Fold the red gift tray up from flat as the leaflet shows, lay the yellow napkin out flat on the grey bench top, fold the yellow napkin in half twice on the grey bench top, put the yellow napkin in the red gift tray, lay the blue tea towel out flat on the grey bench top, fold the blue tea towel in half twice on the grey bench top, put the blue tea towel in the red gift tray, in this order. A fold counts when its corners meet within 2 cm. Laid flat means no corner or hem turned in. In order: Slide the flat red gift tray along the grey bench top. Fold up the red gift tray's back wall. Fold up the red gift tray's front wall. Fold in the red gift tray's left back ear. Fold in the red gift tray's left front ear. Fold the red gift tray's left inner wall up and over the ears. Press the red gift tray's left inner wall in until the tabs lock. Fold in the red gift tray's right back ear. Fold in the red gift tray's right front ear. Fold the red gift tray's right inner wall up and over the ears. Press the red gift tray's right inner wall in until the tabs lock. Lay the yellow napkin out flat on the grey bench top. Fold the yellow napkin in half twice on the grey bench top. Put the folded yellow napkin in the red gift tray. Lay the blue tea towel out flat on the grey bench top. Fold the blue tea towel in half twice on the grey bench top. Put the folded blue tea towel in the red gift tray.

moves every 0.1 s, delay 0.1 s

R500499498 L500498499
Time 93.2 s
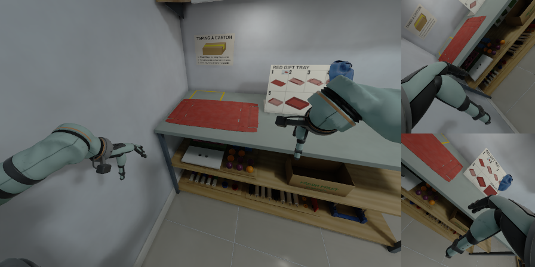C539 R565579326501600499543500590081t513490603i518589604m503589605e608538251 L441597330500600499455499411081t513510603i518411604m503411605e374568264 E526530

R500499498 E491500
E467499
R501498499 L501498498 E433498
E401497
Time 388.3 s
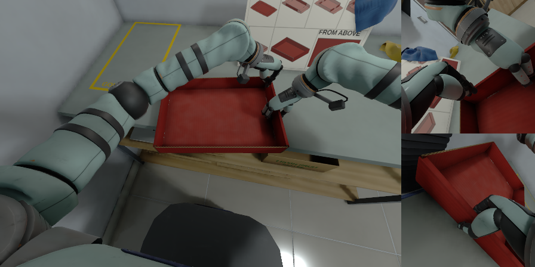C563 R559610316516599501401516497003t517534603i513549603m504550603e616553261 L556594338519598503403519483000t511454600i517464603m503459605e459569306 E512548

R499499500500501500500 L507501500
hold
Ri501484493 Li499502499
Lt503499500
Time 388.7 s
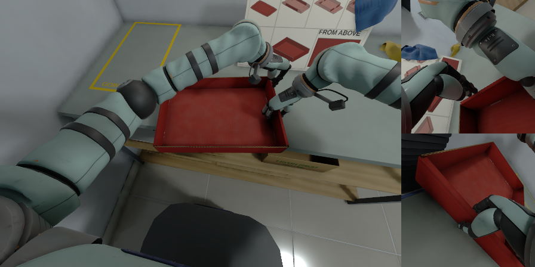C563 R559610316515599501401515498004t517534603i516550604m504550603e616553260 L559594338519598503404519481000t511455600i518464603m503459605e461569305 E512548

hold
Rt504528483i502485494 L499499499t503500500
Lt503499500
Lt503498500i500503499
hold
L498500499t503499500i500502499
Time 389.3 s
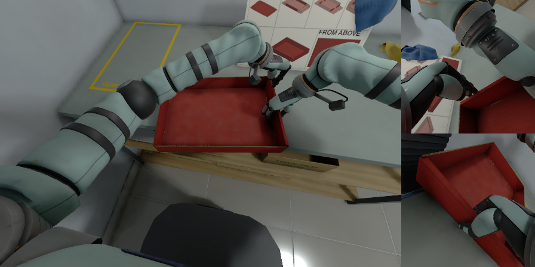C563 R559610316515599501401515498004t517534603i514550603m504550603e616553260 L559595338519598503404519481000t511454600i518464603m503459605e461569305 E512548

L497502499t502502501i499500500m501502499
L497502499t502503501
L498501499t502502501
L498501499t503500500i500502499m501504498
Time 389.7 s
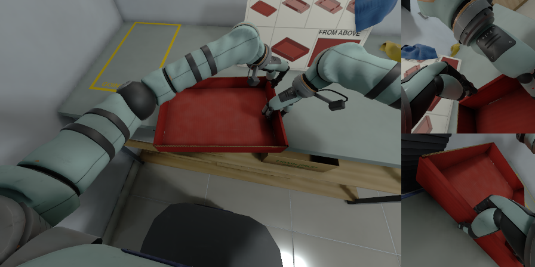C563 R559610316515599501401515498004t517534603i514550603m504550603e616553260 L558596338519598503404519481000t511454600i517464603m503459605e460569305 E512548

Lt503498500i500503499
L499500499
L499500499t502500500i499501499
L499501499t502502501i499500500m500502499
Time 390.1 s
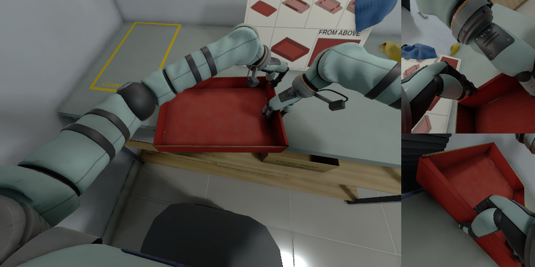C563 R559610316515599501401515498004t517534603i514550603m504550603e616553260 L558596338519598503404520481000t512454600i518464603m503459605e460570305 E512548

Rt503528483i503486494 L498502499t502503501
L498502499t502498499i500503499m500504498
L499503499
Ri501483493m501493497 L499503500500499500500t502499500i500502499m501503499
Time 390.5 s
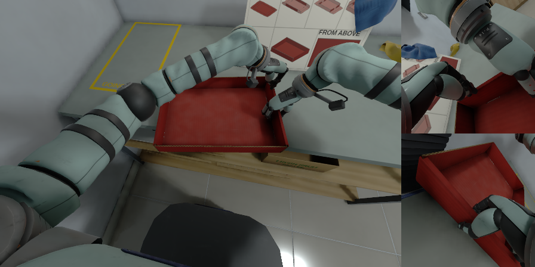C563 R559610316515599501401515498004t516534603i516550604m504550603e616553261 L558597338519598504404520481000t511455600i518465603m503460604e460570305 E512548

L499503500i499502499
L499504499t502499500i499502499
Ri502485494m500494498
L500505498
L500506498
hold
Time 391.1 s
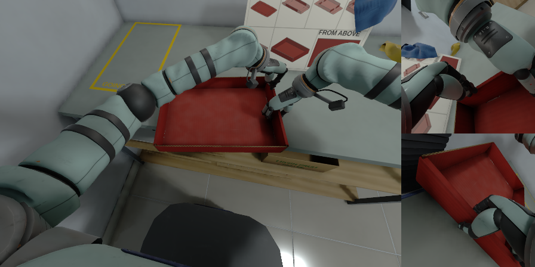C563 R559610316515599501401515498004t516534603i515550604m504550604e616553261 L558597338520598504404520480000t512455600i518464603m503460604e460571305 E512548

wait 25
Rt503529482i502484493
hold
hold
Ri499481491
hold
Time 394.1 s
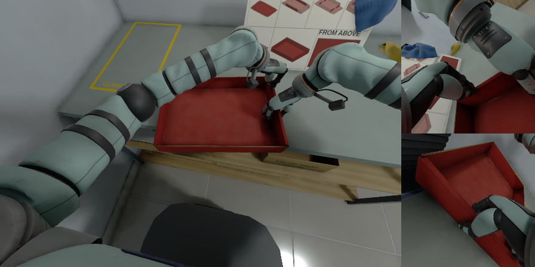C563 R559610316515599501401515498004t517534603i518550604m504550604e616553261 L558597338520598504404520480000t512455600i518464603m503460604e460571305 E512548

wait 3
L499497499
L497488498
L491479499500499500500t502500500i499501499m500502499
L482475499500498501500t502501501
R500499500500501499500 L474477497499496501500
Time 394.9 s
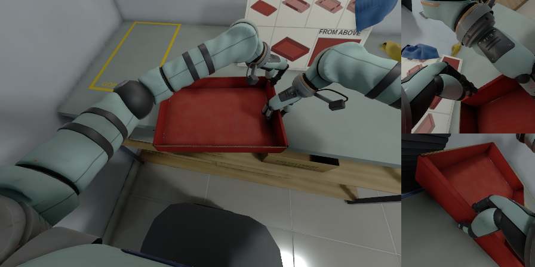C563 R558609316515599501401515498004t517534603i519550604m504550604e616552260 L555591338519598504404519479000t511455600i518464603m503459605e456567306 E512548

R501499503500502500500 L468481496499494501500t503500501
R502499506500504500500 L465485496499493501500t503502501
R503500507500505500500 L464486497499493501500i500501500m501502499
R503499507500505500500 L464486497499493502500t503503502
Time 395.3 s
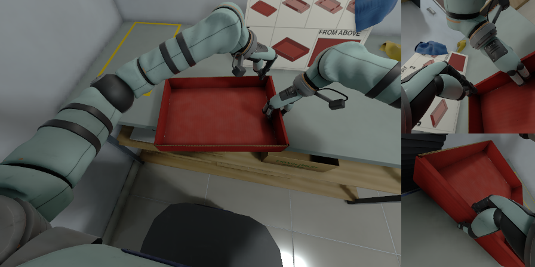C563 R560610318515599501401515502004t517534603i519550604m504551604e616553261 L541584337517598505406518470000t511455600i517463603m503459605e442565308 E512548

R502499508500506500500 L465487497499493502500t503501501i500501499
R502499508500506501500 L465487497499494502500t502501501
R503499508501506501500 L464487497499494502500t502503501i499500500
R503499508501506500500 L464487497499493501500t502498499i499503499m501504498
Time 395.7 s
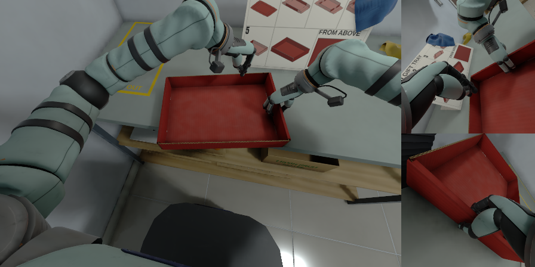C563 R561609321513599499401513510004t516534603i519550604m505552604e616553261 L526578336514599506409516461000t512455601i518464603m503459605e428561307 E512548

R503499507500506500500 L464487497499493501500
R504499508500505500500 L463488497499493502500
R504499508500505500500t505529482m500490496 L465488496499493502500t502501500i500502499m501503498
R502499506500505500500 L472489497499495501500
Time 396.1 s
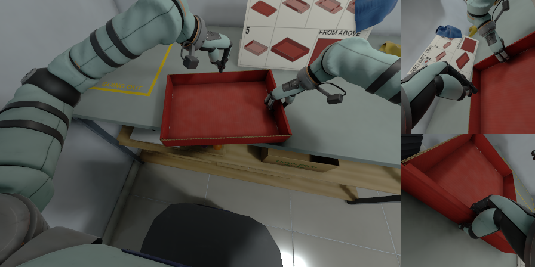C563 R563609325512599499402512518005t515534603i519550604m505553605e615553262 L510573335512599507414514451000t511454600i517464603m503459605e414556304 E512548

R501499504500504500500 L481491498499497501500
R501499502 L490495499499498501500t502497499i499503498m500503498
L497498499i499502499
Rt506529481 Li499502499
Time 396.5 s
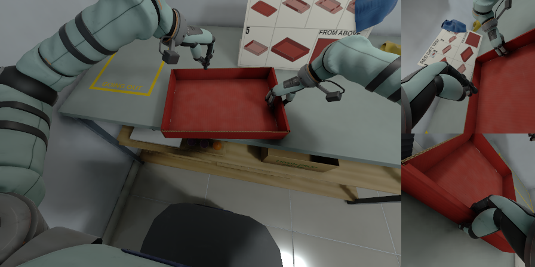C563 R563610327512599498403512522005t515534603i519550604m505553605e615553262 L503571335511599507416513447000t512455600i517465602m503460604e410554302 E512548

hold
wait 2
R501499499
hold
hold
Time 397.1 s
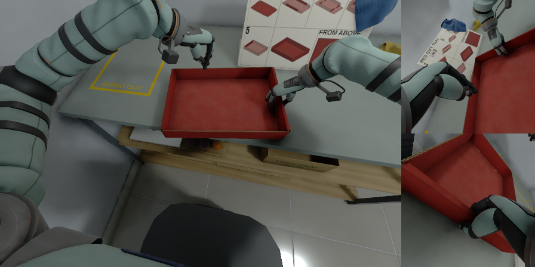C563 R563610327512599498403512522005t516534602i519550604m505553605e615553262 L503571335511599507416513447000t511454600i517465603m503459604e410554302 E512548

Rt507529481
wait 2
R500499500501501501500
R500499500501502503500
R501499501501504505500
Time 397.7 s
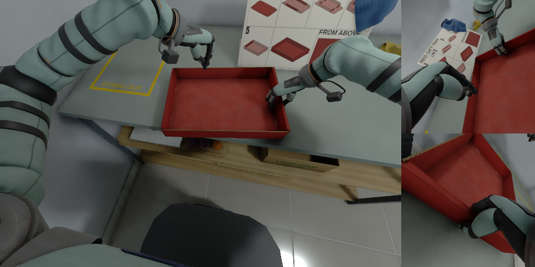C563 R563610327510600499403510523005t516534602i519550604m505553605e615554262 L503571335511599507416513447000t511454600i517465603m503459604e410554302 E512548

R502499501502505506500
R502499501502504507500
R502499502502504507500
R501499501502504506500
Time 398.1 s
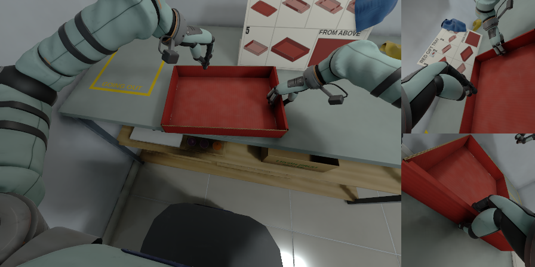C563 R564610328500600501404500528005t516535602i519550604m505553605e617556259 L503571335511599507416513447000t511454600i517465603m503459604e410554302 E512548

R500499500502503504500
R500499500501502502500
Rt507528482i498480490m499489495
hold
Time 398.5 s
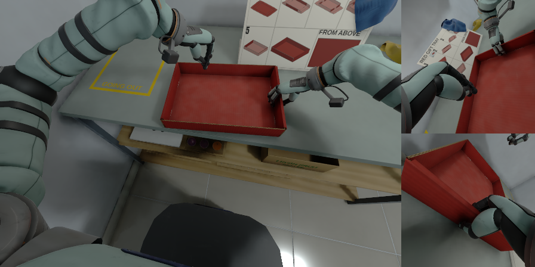C563 R564610329495600503405495532004t516535602i519550604m505554605e618558257 L503571335511599507416513447000t511454600i517465603m503459604e410554303 E512548

hold
R499498499500503500500i501483493m500489495
R499498499500505500500
R500498500500506500500
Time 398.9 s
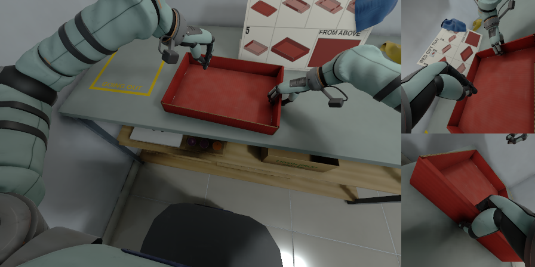C563 R564610329495600503406495534003t517536602i514551604m504552604e618558257 L503571335511599507416513447000t511454600i517465603m503459604e410554302 E512548

R500498500500506500500
Rt505526483
hold
hold
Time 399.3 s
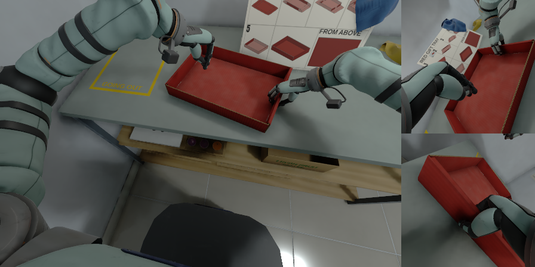C563 R564610329495600503408495539003t518536602i514551604m505551604e619557256 L503571335511599507416513447000t511454600i517465603m503459604e410554302 E512548

hold
hold
Rt504526484
Rt504525485i502483493m500492496
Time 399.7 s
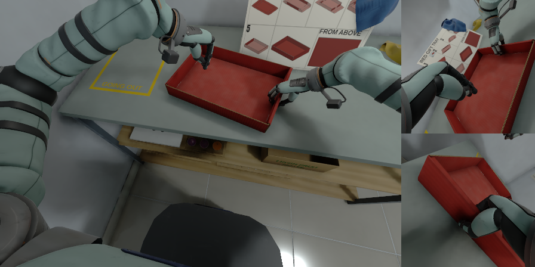C563 R564610329495600503408495539003t518536602i514551604m505551604e619557256 L503571335511599507416513447000t511454600i517465603m503459604e410554302 E512548

Rt502513494i501492497m500496498
Rt501500500i500501500m500500501
Rt500499500m500501500
Rt501499500i499501500m500501500
Rt500499499i499502500m500502499
Rt501498500i499503500m501503500
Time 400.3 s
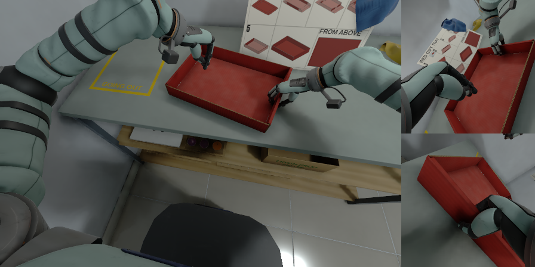C563 R564610329495600503408495540008t518533602i514554605m504554605e619557256 L503571335511599507416513447000t511454600i517465603m503459604e410554302 E512548

Rt498486501i501510500m500509500
Rt496479502i501512500m500511500
Rt496483502i501509500m499508500
Rt497491501i501504500
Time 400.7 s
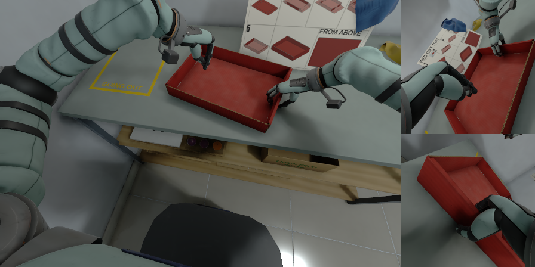C563 R564610329495600503408495540032t516519604i515563605m504564605e619557256 L503571335511599507416513447000t511454600i517465603m503459604e410554302 E512548

Rt498497500
Ri503500500
Rt499499500
hold
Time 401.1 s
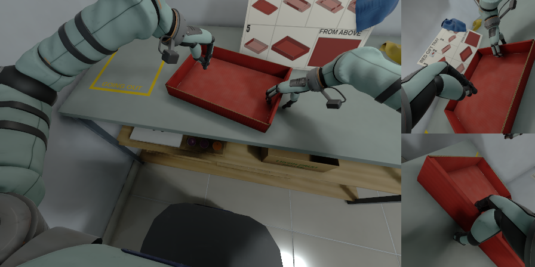C563 R564610329495600503408495540039t513514604i517565605m504565605e619557256 L503571335511599507416513447000t511454600i517465603m503459604e410554302 E512548

R500493499
R500486499
R499475499500499500500
R498465499500498500500
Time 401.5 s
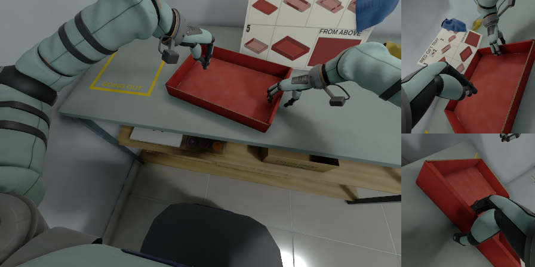C563 R564606329495600503408495540040t513513604i518565605m504565605e619556256 L503571335511599507416513447000t511454600i517465603m503459604e410554302 E512548

R502464496500501500500
R507468493501505500500
R511474489501510501500e512481485
R514479487501514502500
